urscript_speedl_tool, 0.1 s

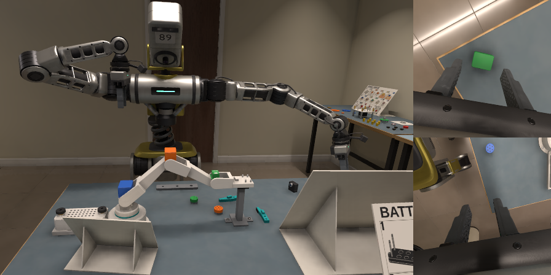R -310 186 1027, 0 100 0, 8 0 -100, 35. L 613 453 1098, 23 96 -14, -53 0 -85, 60. Base. Camera 513, 1 28 96, 100 -4 0

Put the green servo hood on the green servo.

speedl(in_tool([0.000, 0.000, 0.000, 0.00, 0.00, 0.00]), a=5) # right
rq_move(174) # right
speedl(in_tool([0.000, 0.008, 0.109, 0.00, -0.05, 0.09]), a=5) # left
rq_move(116) # left
set_base([0.000, 0.000, 0.00])
